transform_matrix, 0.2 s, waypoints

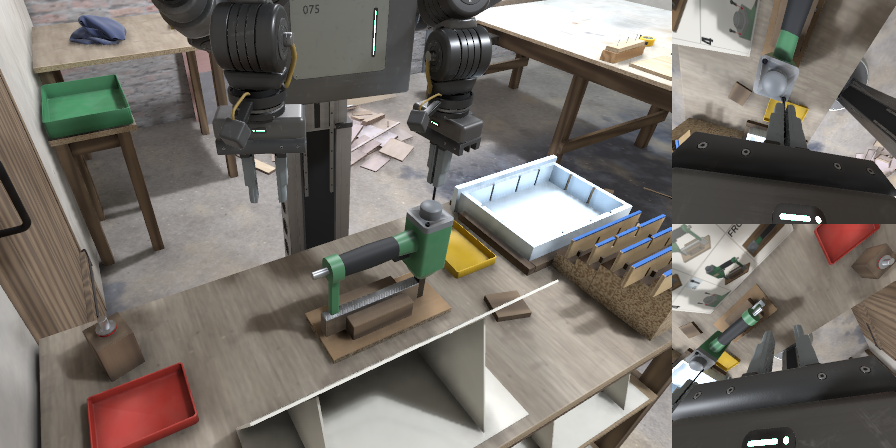R 558 -247 328, 0 0 -100, -25 -97 0, 28. L 512 49 269, 0 0 -100, -96 -29 0, 3. Base. Camera 1093 -322 687, -75 25 -61, 31 95 1
right matrix: 0.967 -0.254 -0.001 0.558 -0.254 -0.967 0.004 -0.247 -0.002 -0.004 -1.000 0.328; gripper: 0.028
left matrix: 0.287 -0.958 0.002 0.512 -0.958 -0.287 -0.003 0.049 0.004 -0.001 -1.000 0.269; gripper: 0.003
base: 0.000 0.000 0.000

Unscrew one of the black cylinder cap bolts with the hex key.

right matrix: 0.967 -0.254 -0.002 0.558 -0.254 -0.967 0.004 -0.247 -0.003 -0.004 -1.000 0.327
left matrix: 0.695 -0.719 0.004 0.513 -0.719 -0.695 -0.001 0.050 0.004 -0.002 -1.000 0.268; gripper: 0.000
base: 0.000 0.000 -0.001
